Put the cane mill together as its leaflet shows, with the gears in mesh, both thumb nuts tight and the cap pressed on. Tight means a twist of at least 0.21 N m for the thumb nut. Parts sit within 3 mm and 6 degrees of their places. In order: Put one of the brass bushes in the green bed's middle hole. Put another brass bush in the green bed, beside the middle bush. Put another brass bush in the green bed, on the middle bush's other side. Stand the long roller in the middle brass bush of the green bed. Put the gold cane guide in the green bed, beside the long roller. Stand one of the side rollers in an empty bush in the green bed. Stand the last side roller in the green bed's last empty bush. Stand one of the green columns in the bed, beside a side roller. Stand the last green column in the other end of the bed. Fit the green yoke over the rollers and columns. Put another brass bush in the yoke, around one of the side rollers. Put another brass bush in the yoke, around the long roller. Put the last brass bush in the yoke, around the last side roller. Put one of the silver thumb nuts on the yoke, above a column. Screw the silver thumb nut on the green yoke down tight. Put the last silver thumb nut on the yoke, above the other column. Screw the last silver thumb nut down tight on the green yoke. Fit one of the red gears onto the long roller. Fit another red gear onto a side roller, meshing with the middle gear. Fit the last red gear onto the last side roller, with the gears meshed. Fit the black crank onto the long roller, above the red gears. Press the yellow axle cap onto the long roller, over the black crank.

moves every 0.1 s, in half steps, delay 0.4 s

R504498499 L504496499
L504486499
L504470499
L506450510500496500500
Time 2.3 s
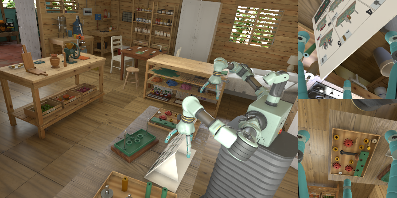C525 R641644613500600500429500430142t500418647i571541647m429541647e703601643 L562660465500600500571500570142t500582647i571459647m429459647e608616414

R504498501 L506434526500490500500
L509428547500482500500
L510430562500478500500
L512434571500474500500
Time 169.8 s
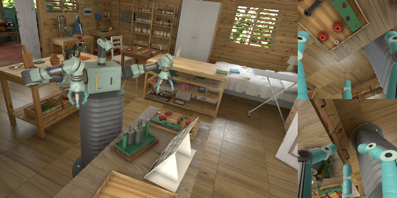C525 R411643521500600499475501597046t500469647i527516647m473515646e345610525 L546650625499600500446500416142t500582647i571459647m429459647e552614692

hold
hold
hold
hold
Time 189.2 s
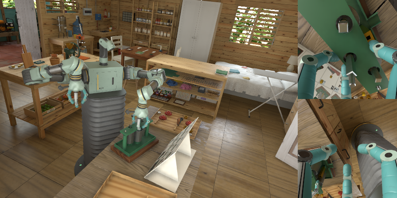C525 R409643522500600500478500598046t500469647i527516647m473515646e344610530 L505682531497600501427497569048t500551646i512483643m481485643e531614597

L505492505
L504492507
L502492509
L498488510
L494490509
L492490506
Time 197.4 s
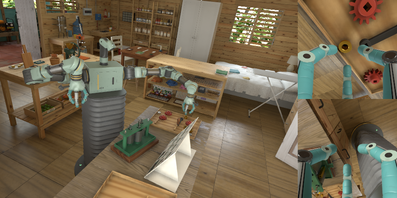C525 R410643523500600499478501598046t500469647i527516647m473515646e345610530 L608708642499600500457500410045t500531647i526485647m473484647e560634692

hold
L498498501
hold
hold
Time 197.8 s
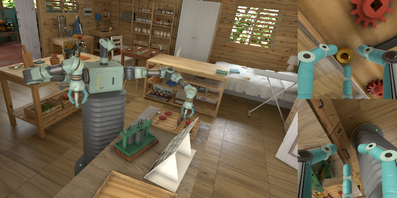C525 R410643523500600499478500598046t500469647i527516647m473515646e345610530 L608717642499600500457500410045t500531647i526485647m473484647e561636691

Lt500495500i495503500m505503500
hold
Lt500495500i495503500m505503500
Lt500495500i495503500m505503500
Lt500495500i494503500m505503500
Lt500495500i499500499m501500499
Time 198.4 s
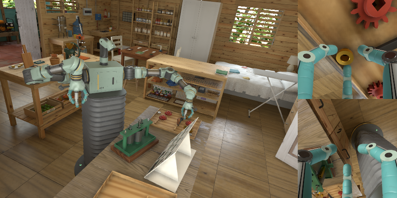C525 R410643523500600499478501598046t500469647i527516647m473515646e345610530 L608718642500600500457500410043t500530647i525485647m474485647e561636690

Lt500497500
Lt500494498i490506496m510505496
Lt500489495i481511492m518511492
Lt500485492i476514487m523514488
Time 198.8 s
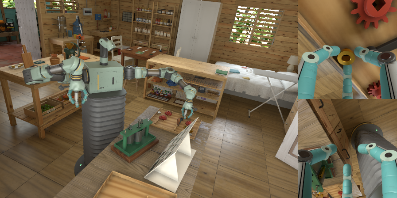C525 R410643523500600499478501598046t500469647i527516647m473515646e345610530 L608718642500600500457500410031t500523647i521489648m479488647e561636690

Li477512487
Li478512488m522511488
hold
Lt500485493
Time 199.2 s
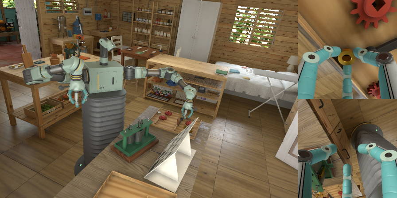C525 R410643523500600499478501598046t500469647i527516647m473515646e345610530 L608718642500600500457500410028t500521647i519489647m480489647e561636690

hold
hold
L496478499
L495460497500498500500
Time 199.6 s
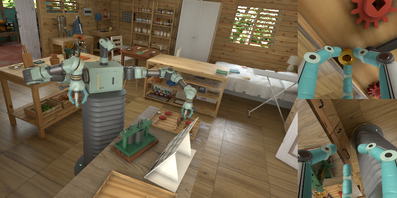C525 R410643523500600499478501598046t500469647i527516647m473515646e345610530 L608718642500600500457500410027t500521646i519490647m480489646e561636690

L481442483500488500500
L464434469500476500500
L439428445500458500500
L419426425500446500500
L408426411500436500500
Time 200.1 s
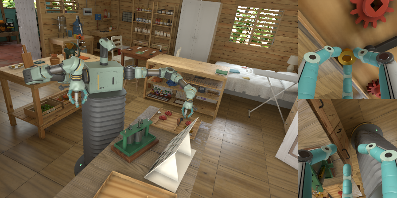C525 R410643523500600499478501598046t500469647i527516647m473515646e345610530 L608716642500600500458500409027t500520646i519490647m480489646e561636691

L403430407502432500500e511470455
L401444405502430500500e514470442
L400460402500428500500e514472433
L405478406500430502500e513480427
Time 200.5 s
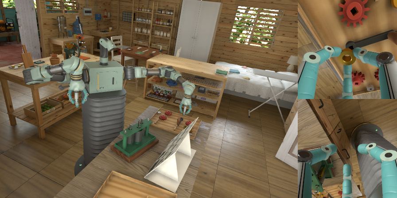C525 R410643523500600499478501598046t500469647i527516647m473515646e345610530 L599704633500600500478500402027t500520646i519490647m480489646e561634692

L413490414500436502500e511486427
L434496433500450502500e507486434
L451498454500466500500e505494454
L474498478500480500500e503498472
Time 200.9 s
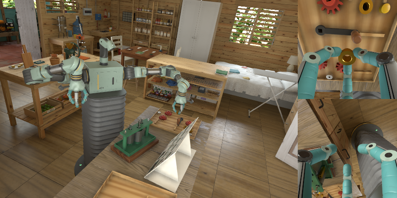C525 R410643522500600499478500598046t500469647i527516647m473515646e345610530 L582694616500600500521500402027t500520646i519490647m480489646e562629684

Le501500486
hold
hold
hold
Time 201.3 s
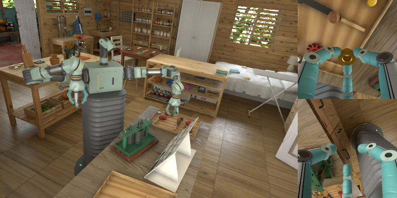C525 R410643522500600499478500598046t500469647i527516647m473515646e345610530 L569693603500600500552501414027t500520646i519490647m480489646e564627673

hold
hold
hold
hold
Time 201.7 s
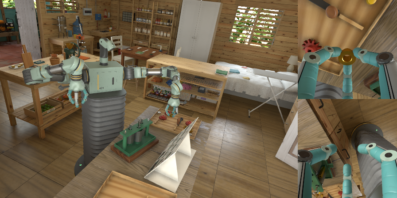C525 R410643523500600499478501598046t500469647i527516647m473515646e345610530 L568693602500600500555501416027t500520646i519490647m480489646e564627672

hold
B499501495
B497503481
B494507462
B492510447
B491511441
B491510444
